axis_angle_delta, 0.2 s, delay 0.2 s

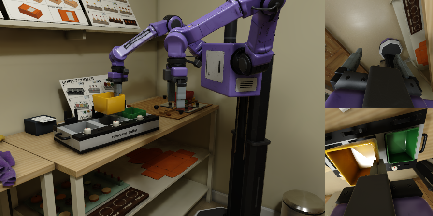R 599 -157 202, 4 2 -100, -86 -51 -4, 5. L 442 341 270, 0 0 -100, 0 -100 0, 94. Base. Camera 739 1235 472, -26 -94 -24, -96 26 1

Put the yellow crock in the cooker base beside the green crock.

right position: 0.5 0.9 -3.6; rotation: 0.45 -0.78 0.45 1.2; gripper: 0.0
left position: -0.1 -0.1 0.0
base: 0.0 0.0 0.0
